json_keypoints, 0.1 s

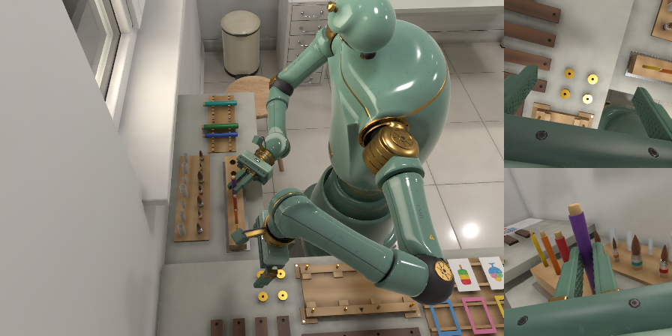R 489 156 837, 70 71 0, 71 -70 0, 13. L 445 443 982, 31 0 -95, 1 -100 0, 110. Base. Camera 483 788 1809, -4 -58 -81, -100 7 0
{"right": {"points": [404.7, 70.4, 837.5, 477.4, 167.2, 837.2, 500.6, 144.4, 837.2]}, "left": {"points": [408.5, 442.9, 1096.4, 445.5, 378.0, 982.2, 444.7, 508.0, 982.1]}, "base": [0.0, 0.0, 0.000]}

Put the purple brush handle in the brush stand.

{"right": {"points": [404.5, 70.0, 834.3, 481.7, 162.4, 834.0, 495.9, 148.4, 834.0]}, "left": {"points": [408.5, 442.8, 1096.5, 445.5, 377.9, 982.3, 444.7, 507.9, 982.2]}, "base": [0.0, 0.1, 0.000]}
